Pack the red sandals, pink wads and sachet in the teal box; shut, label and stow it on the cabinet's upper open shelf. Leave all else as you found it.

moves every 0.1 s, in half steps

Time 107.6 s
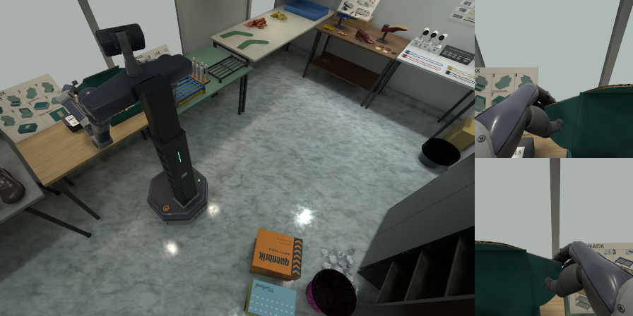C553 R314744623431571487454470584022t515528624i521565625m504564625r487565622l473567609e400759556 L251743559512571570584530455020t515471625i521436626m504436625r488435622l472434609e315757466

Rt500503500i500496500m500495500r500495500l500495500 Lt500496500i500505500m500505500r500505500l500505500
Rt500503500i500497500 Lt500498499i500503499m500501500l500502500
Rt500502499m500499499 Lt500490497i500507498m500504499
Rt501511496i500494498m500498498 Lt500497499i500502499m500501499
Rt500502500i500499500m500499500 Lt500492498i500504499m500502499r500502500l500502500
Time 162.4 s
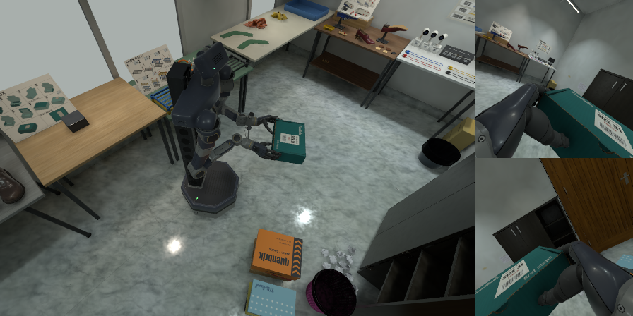C553 R576758458592530525533476408096t514496625i519610622m504606625r487600621l472599605e456780433 L584758504577531445438523425096t514504625i518390622m503393625r487397622l472402606e484779572

B560523463
B562523462
B564524461
B565524460
B566524459
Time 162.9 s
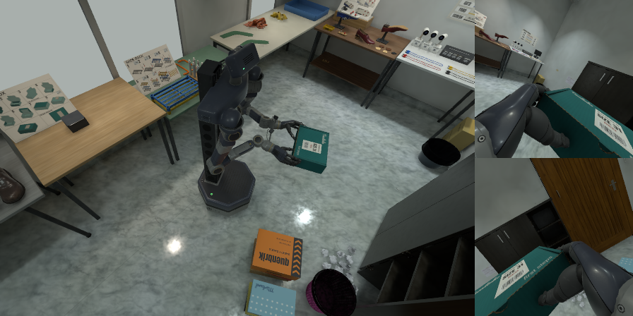C553 R606758447595530511518476405096t514496625i519610622m504606625r487600621l472599605e483780441 L621758492568531434427523436096t514504625i518390622m503393625r487397622l472402606e531779573

B567525458
B568525458
B568525458
B568525458
B568525458
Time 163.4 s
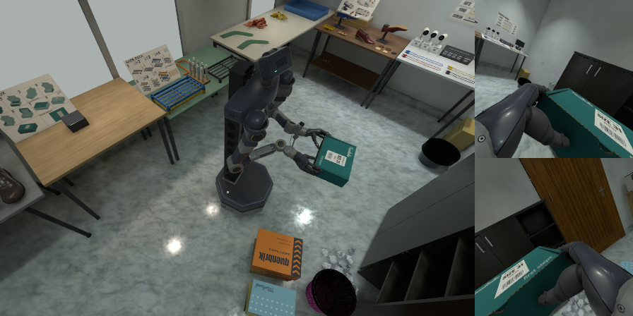C553 R635758431595530495502476403096t514496625i519610622m504606625r487600621l472599605e513780444 L658758472556531424417523449096t514504625i518390622m503393625r487397622l472402606e582779567

R501498508 B567525459
B566525460
B565524460
B563524461
B561523462
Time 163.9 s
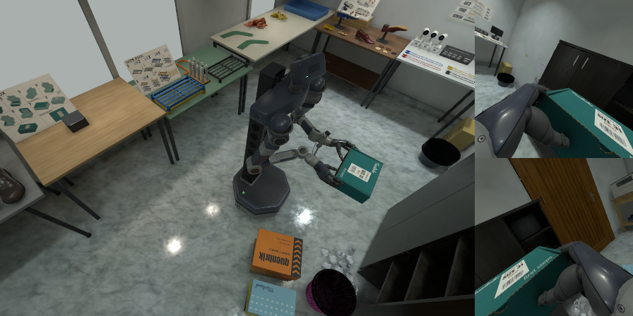C553 R661758411593530480487476404096t514496625i519610622m504606625r487600621l472599605e542780443 L690758448544531416410523462096t514504625i518390622m503393625r487397622l472402606e630779554

B559522463
B557521465
B554520467
B551519469
B547519470
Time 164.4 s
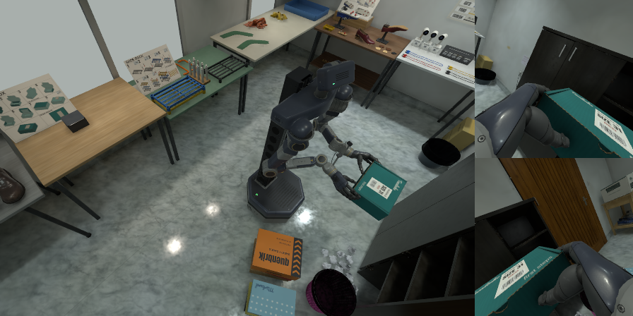C553 R680758390590530468475476406096t514496625i519610622m504606625r487600621l472599605e567780438 L713758424532531411406523474096t514504625i518390622m503393625r487397622l472402606e669779536

B544517472
B541516475
B537514478
B533513480
B529511482
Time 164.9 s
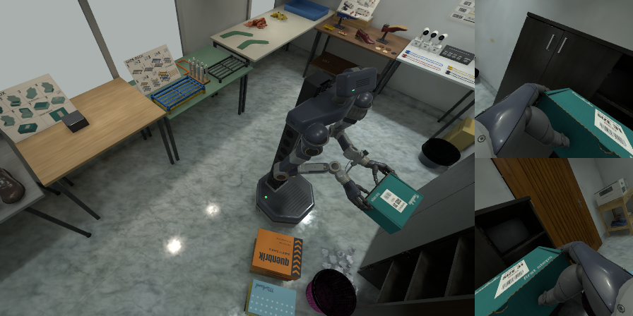C553 R691758375587530460466476409096t514496625i519610622m504606625r487600621l472599605e584780433 L728758405524531408404523483096t514504625i518390622m503393625r487397622l472402606e695779521

B524510484
B520508487
B516507490
B511505493
B506503496
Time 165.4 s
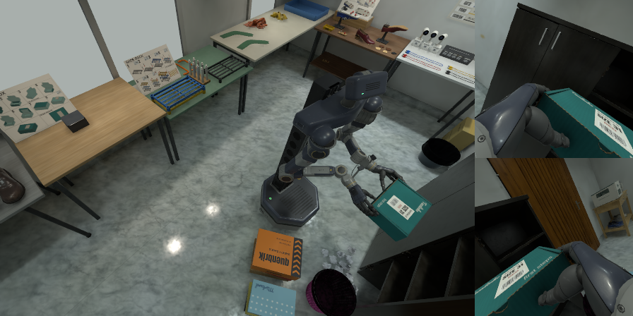C553 R696758368585530457463476410096t514496625i519610622m504606625r487600621l472599605e592780430 L733758397520531407404523487096t514504625i518390622m503393625r487397622l472402606e707779512

hold
hold
hold
hold
hold
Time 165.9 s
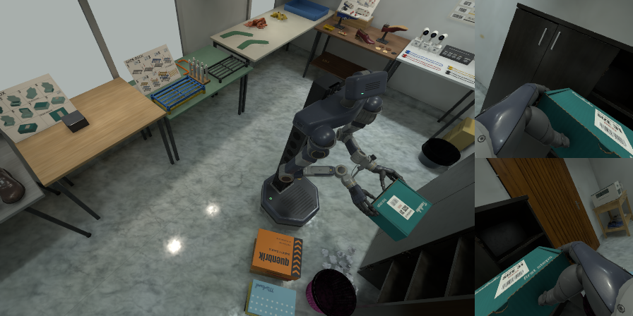C553 R696758369585530457463476410096t514496625i519610622m504606625r487600621l472599605e592780430 L733758397520531407404523487096t514504625i518390622m503393625r487397622l472402606e707779512

R525470494495492503500 L490470470501500496500
R542440478493488503500 L490440448501500492500
R543432470495486503500 L491430440501500492500
R538434465495486503500 L493434438501498496500
R530438462496486501500 L489438438501496496500
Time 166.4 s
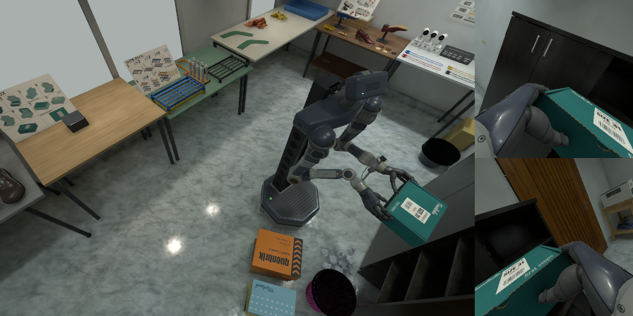C553 R701743357587531462469475408096t515500625i517614620m503609625r487601621l472599605e607783428 L736743386526531409405525482096t514502625i517387621m503391625r487397622l472402606e699783492

R523442457496488501500i504488505 L481446436501496496500
R511450453496488501500 L470456431501498496500
R500460449496490501500 L459464425501498494500
R488470448496490501500 L447470421501498494500
R480474446496490501500 L440472418501498494500
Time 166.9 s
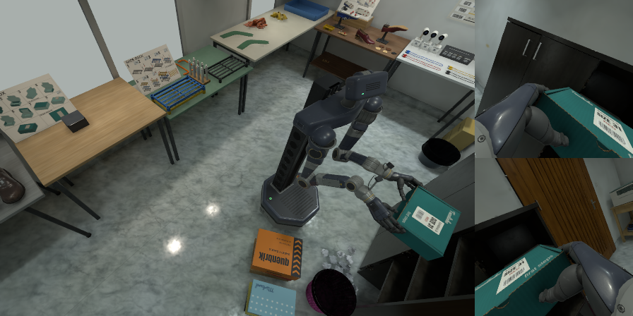C553 R698734339590531468475475406095t515501626i517614620m503609625r487601621l472599605e622783421 L731734370531531410406525476096t513502625i517387621m503391625r487397622l472402606e689780468

R482476449496490501500 L437474420501498494500
R486476449496490501500 L439474420501498494500
R487476450496490501500 L443476421501498496500e464460434
R489476452 L446478427
R501484478 L457486451501502494500
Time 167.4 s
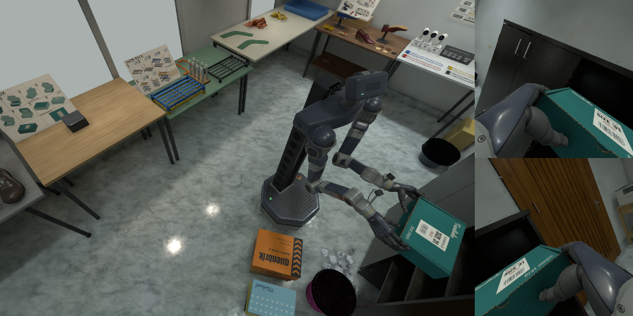C553 R689728320591530472479476405095t515501626i518614621m503609625r487601621l472599605e631780409 L721728352535531412407525472096t513502625i517387621m503391625r487397622l472402606e681771451

R513490506495494503500 L473494476
hold
hold
R535498499496494501500 L496502471501502496500
R550500475496492501500 L509504453501500496500
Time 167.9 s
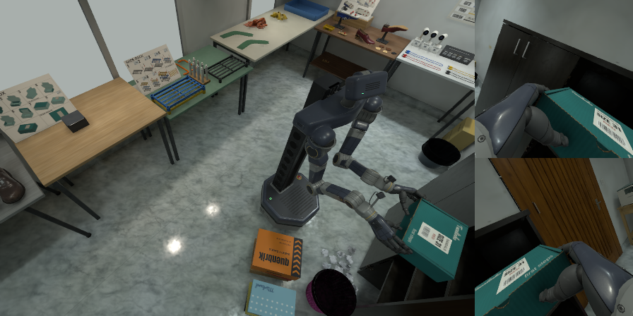C553 R691728317591530473480475405095t514501626i518614621m503609625r487601621l472599605e633779407 L722728350536531412407524471096t513502625i517387621m503391625r487397622l472402606e681769448

R560500467496490501500 L516502446503498494500
R561498471 L518500446
R562494477 L520498446
R564492481 L524498447
R566494482 L526496449501504496500
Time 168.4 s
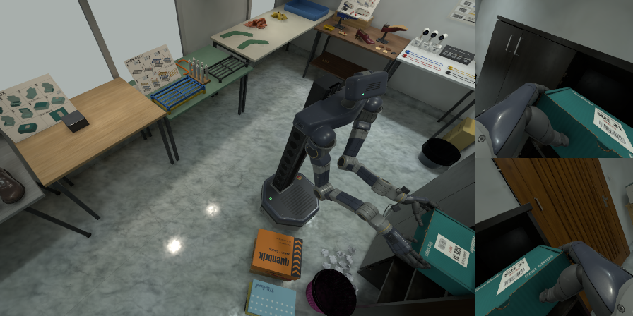C553 R702728304592530475482475405095t514501626i518613621m503608625r487601621l472599605e640774397 L733729337538531413408525469096t514502625i517387621m503391625r487397622l472402606e684764440

R568496480 L528498452
R566496480495496503500 L528498450
R566496480 L528498450
R566496478 L526498451
R564496479 L523498453
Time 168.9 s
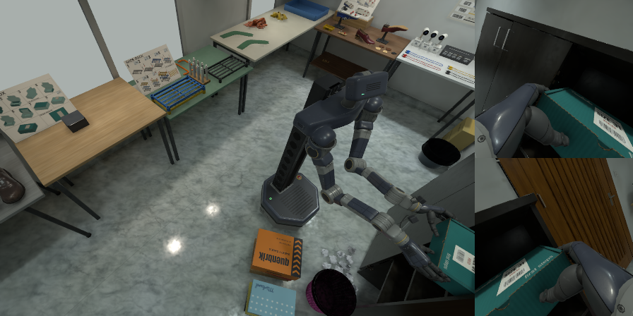C553 R715728292592530475483475405095t514501626i518613621m503608625r487601621l472599605e647767390 L745729326538531413408525469096t514502625i517387621m503391625r487397622l472402606e690758432

R554500488 L517500458
R545504499 L509504465
R538510506 L502508472
R533512511 L495510479e503488490
R528510516 L488508484
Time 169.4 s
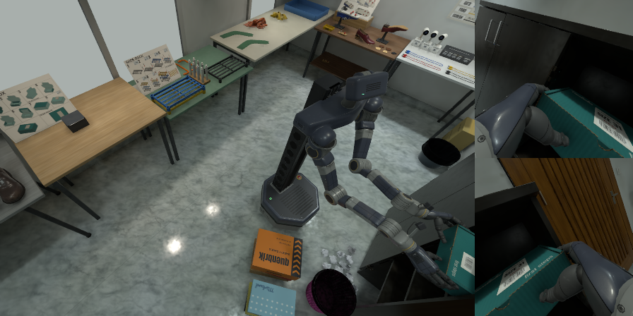C553 R720731287592530475482475405095t514501626i518613621m503608625r487601621l472599605e649763387 L751732321538531413408525469096t514502625i517387621m503391625r487397622l472402606e694754428

hold
hold
hold
R513502510t501501500i502495502m500498500l500501500 L492500499t501497501i502515506m501505501
R506504501495498503500t499500500i500501500m500500501r500500501 L505500507501508494500t501502500i502512505m501504501r501499500l500497498
R496504497t500499500i500501500m500501500r500502500 L514502514501508494500t501508498i502507503m501502500r501497500l500495497
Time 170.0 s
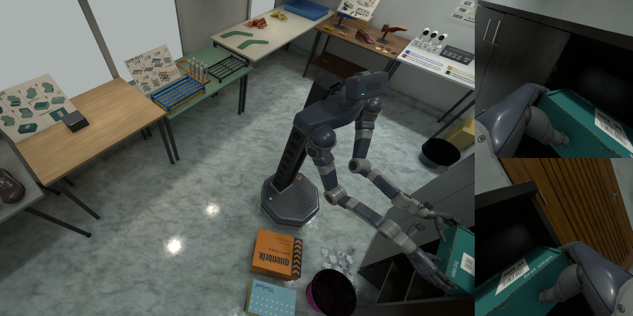C553 R720732286592530475483474405095t514500626i517612621m503608625r487600622l472600605e649763386 L752732322536530412408526471095t515503625i518391623m504394626r487397622l472401605e694755430

R486504498496502501500t499497500m500501500r500504500l500502499 L513506522503506496500t500510498i502503502r500496500l500494497
R466504509496502501500 L492508537i503500500
R447500528t500493499i501498501m500499500r500505500l500504498 L468502552500502500500i502499500
R439496539t501493498i502495502 L457500556i501499500
R444496536t501493498i502494503m501498500 L462500553
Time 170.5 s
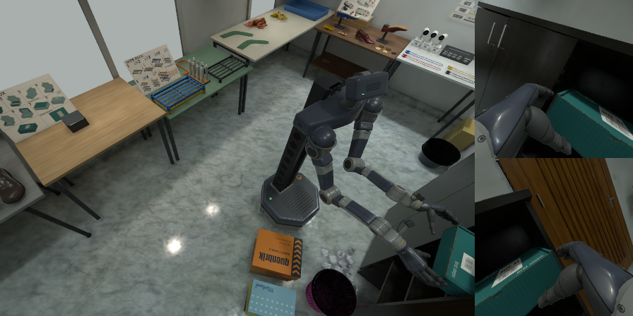C553 R710732291592531474482472406096t514493624i519611622m503608625r487607621l472604603e643769390 L748733332534531411407527474096t515513623i522394624m504394625r487393621l472396603e691764438

R466498521t501496499i502496502 L479500533
hold
R502500502t501498500i501498501
hold
hold
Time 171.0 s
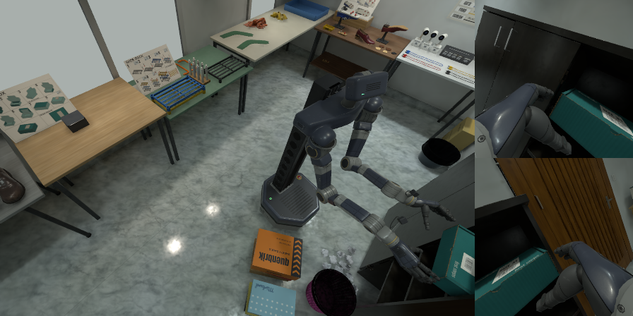C553 R706733293592531474483472406096t515488623i521606624m504607625r487607621l472604602e641770391 L745733336534531411407528474096t515513623i521394624m504394625r487393621l472396603e690766441

Rt500499500
L499498506
R499498504 L501498506
hold
hold
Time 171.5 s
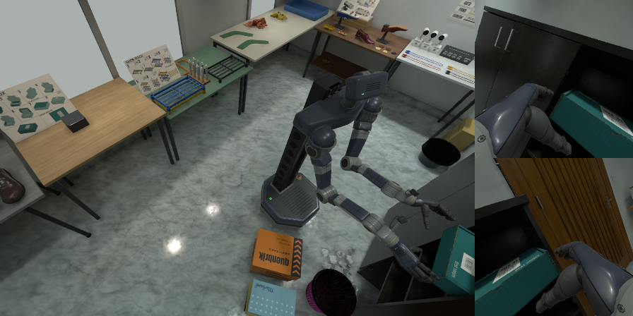C553 R706732293592531474483472406096t515488623i521606624m504607625r487607621l472604602e641771392 L745733336534531411407528474096t515513623i521394624m504394625r487393621l472396603e690766441

hold
R499496504
Re491500495
Re481502489
R501500504500502500500t500505501i500496501m500495500r500495500l500497502e483502491 L499500506
R515498519505510497500t500513501i500488501m500487500r500487500l500491505e506504513 L494504527
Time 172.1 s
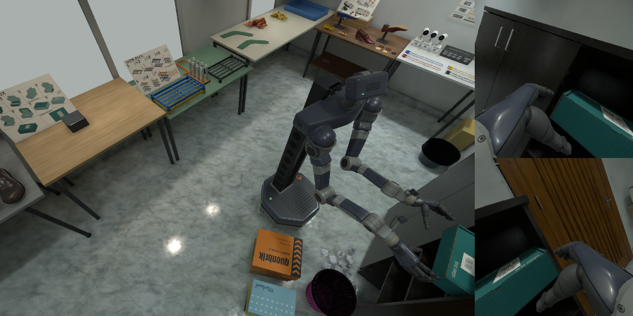C553 R706732294591531473481473406096t515490623i521602625m504603625r487604622l472602603e638771390 L745733337534531411407528474096t515513623i521394624m504394625r487393621l472396603e690766441

R527494534509518493500t500514501i500487501m500487500r500488500 L490510551
R532492543509522493500t500511501i500489500m500488500r500488500l500491504 L490514565
R532492541509524493500i500489500m500488501r500488500l500491503 L491514569
R532494539509524491500i500489500m500488500r500488500l500490502 L490514567
R532494539509522491500t500502498i500489500m500488500r500488500l500487501 L488516563
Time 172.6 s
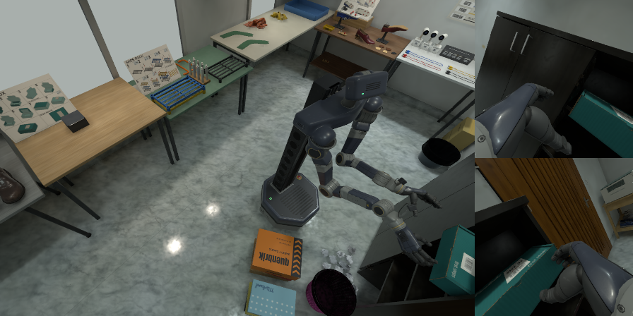C553 R715731304586527457460484410063t515504625i521582626m504582625r487583622l473585609e648771401 L742737355534531411407527474096t515513623i521394624m504394625r487393621l472396603e690775455

R530494539511522492500t500507499i500488500m500488500r500488500l500488500 L489518561
R530494541511522492500t500510500i500488500m500488500r500488500l500489500 L489518557
R530494541509522493500t500511500i500487500m500488500r500488500l500489500 L495510534
R529494537509524493500t500511500i500487500m500487500r500488500l500488500 L498502512
R531494525509520493500t500511500i500493500m500494500r500493500l500489500
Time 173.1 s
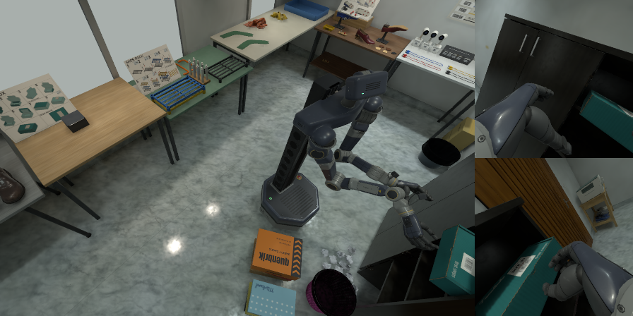C553 R723730314577526442441496420028t515519625i521562626m504562626r487563622l472566609e658768410 L741740364534530411407527474096t515513623i521394624m504394625r487393621l472396603e691779466

R532494513507516495500t500512500i500494500m500494500r500494500l500494500 L498500500
R535496497505510497500t500512500l500497500
R537498483t500504499i500497499m500498499
R536502473500502500500t500508498i500495498m500497499
R535502469t500504500i500501500m499500500
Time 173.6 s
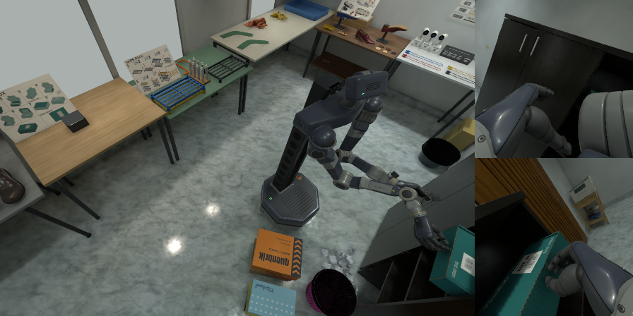C553 R734730309573526437435500424009t515533624i521555624m504557625r487559622l472561609e666761409 L741740364534531411407527474096t515513623i521394624m504394625r487393621l472396603e691779466

R535500471
R535500471t500499500i500502501m500501500
R537498469t501508497i500496499m501498499
R535498469t500501500i500501500m501500500
R533498471i500503501m500501500
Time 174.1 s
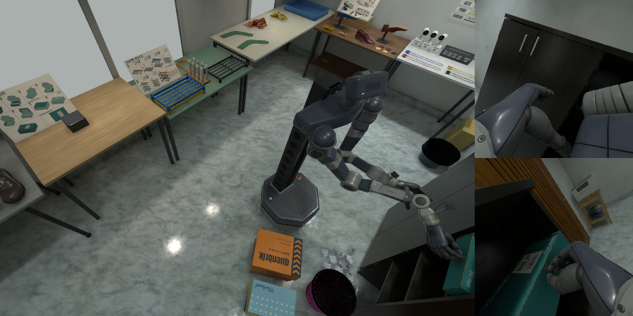C553 R743730301573526437435499424003t516538623i521554624m504557625r487559622l472561609e671752402 L741740364534531411407527474096t515513623i521394624m504394625r487393621l472396603e691779466

R531500470i500505502
R533500471i500504501
R531500470
R519500483
hold
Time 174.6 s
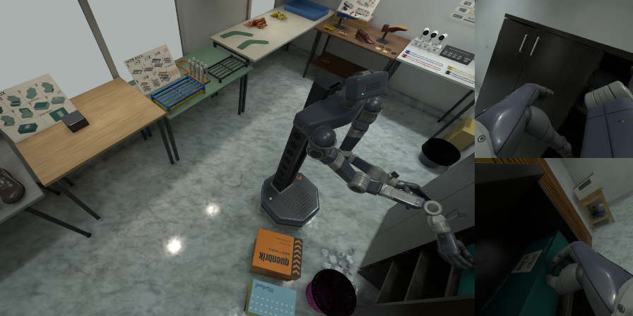C553 R751730293573526437435499424009t515535624i521560626m504559625r487559622l472561609e674742394 L741741364534531411407527474096t515513623i521394624m504394625r487393621l472396603e691779466

Ri501500500
hold
Ri500499500
R498498502
R498498500 L498500500
R496498499
L498500500
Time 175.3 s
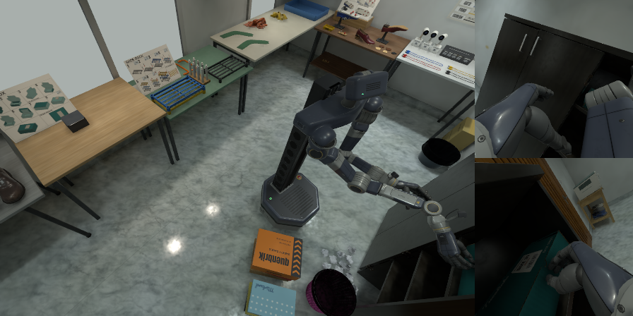C553 R751730293574526437435499424009t515535624i521559626m504559625r487559622l472561609e674742394 L741741364534531411407527474096t515513623i521394624m504394625r487393621l472396603e691779465

hold
hold
R464500523t500496500i500504500m500504500r500505500l500505500
R429500544t500487500i500513500m500513500r501509500l500509500
R417502552t500480500i500520500m500518500r501515500l498518500
R419504552t500479500i500520500m500520500r500518500l500517500
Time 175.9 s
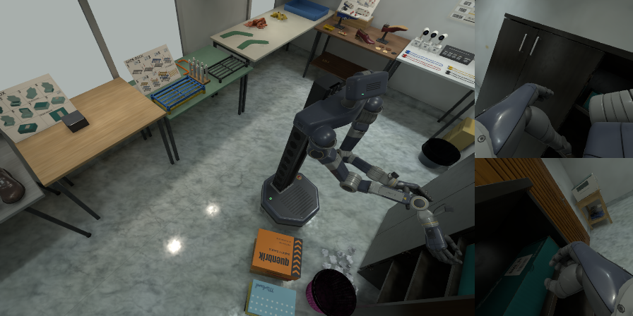C553 R741730299574526437435500424026t515527624i521567626m504567625r488566622l472568610e669755402 L741741364534531411407527474096t515513623i521394624m504394625r487393621l472396603e691779465

R421506551r500513500l501512500
R422504549r500510500l502506500
R422506549t500498500l500505499
R426506547i500501500
R453502529
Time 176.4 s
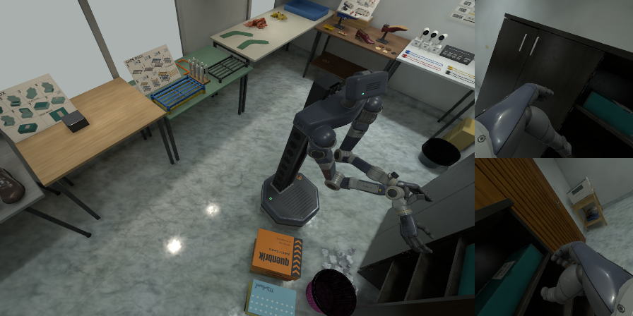C553 R718732314574526437435500424060t515509624i521584626m504584625r488585622l473587609e656769412 L740741364534531411407527474096t515513623i521394624m504394625r487393621l472396603e691779465

hold
R500500502
hold
hold
hold
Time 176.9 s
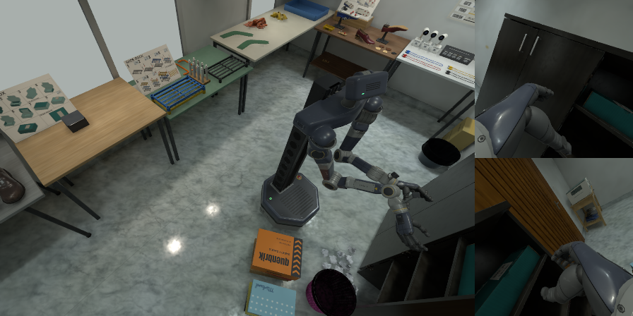C553 R716732315574526437435499424060t515509624i521584626m504584625r488585622l472587609e655770413 L741741364534531411407527474096t515513623i521394624m504394625r487393621l472396603e691779465

hold
hold
hold
hold
hold
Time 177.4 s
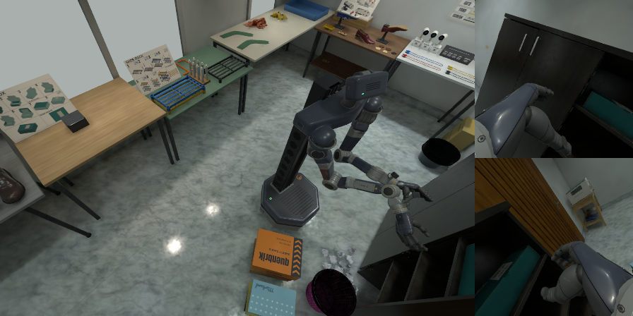C553 R716733315574526437435499424060t515509624i521584626m504584625r488585622l472587609e655770413 L741741364534531411407527474096t515513623i521394624m504394625r487393621l472396603e691779465

hold
hold
hold
hold
hold
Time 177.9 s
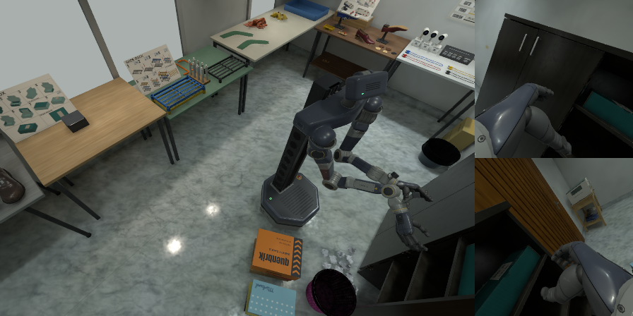C553 R716733315574526437435499424060t515509624i521584626m504584625r488585622l472587609e655770413 L740741364534531411407527474096t515513623i521394624m504394625r487393621l472396603e691779465

done
